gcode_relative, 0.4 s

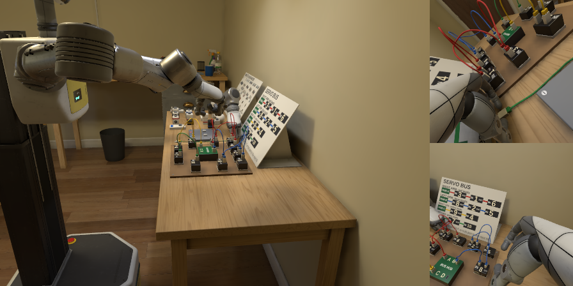R 599 -153 1011, 0 42 -91, 100 0 0, 16, tips 16 28 123, 17 74 124, 6 47 80, -11 43 71. L 760 246 764, 10 0 -100, 6 100 0, 11, tips 17 -32 122, 18 -71 123, 7 -47 80, -11 -43 71. Base. Camera 488 -1170 1285, 12 93 -35, 99 -12 1

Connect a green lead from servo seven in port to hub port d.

T1 G91 G1 X0.3 Y0.2 Z-0.2 A0.0 B0.0 C0.0 S15.7
T2 G91 G1 X0.3 Y0.0 Z-0.3 A0.0 B0.0 C0.0 S6.6
T2 M100 (thumb) 0.3 1.4 0.6
T2 M100 (index) -0.4 -1.3 0.8
T2 M100 (middle) 0.1 0.1 0.4
T2 M100 (ring) 0.0 -0.1 0.6
